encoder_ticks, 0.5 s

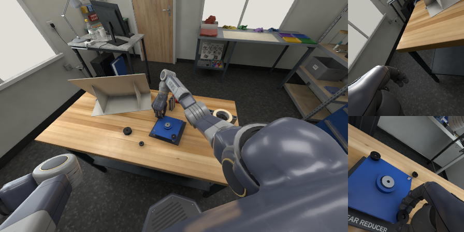R joints 15 65 -23 26 51 -110 -121, 565 -217 866, 0 -1 -100, -52 86 0, 21, tips 15 25 124, 24 60 126, 6 62 126, -10 40 63, -21 39 57. L joints 3 63 77 101 -26 -107 -85, 410 472 943, 0 0 -100, -100 -1 0, 73, tips 15 -3 125, 24 -91 126, 6 -91 126, -10 -40 66, -21 -39 60. Torso joints 581. Base. Head -30 50. Camera 102 -37 1438, 56 -32 -76, -50 -87 0
2218,2792,1787,2342,2634,792,673,21,15,25,124,24,60,126,6,62,126,-10,40,63,-21,39,57,2081,2763,2927,3195,1754,834,1080,73,15,-3,125,24,-91,126,6,-91,126,-10,-40,66,-21,-39,60,581,0,0,2048,1710,2613

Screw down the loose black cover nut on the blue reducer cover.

2292,2489,1910,2864,2511,1004,1377,6,16,36,121,23,54,123,6,56,123,-10,41,58,-21,40,53,2080,2763,2927,3196,1754,834,1080,73,15,-2,125,24,-91,126,6,-91,126,-10,-41,66,-21,-39,60,581,0,0,2048,1710,2613
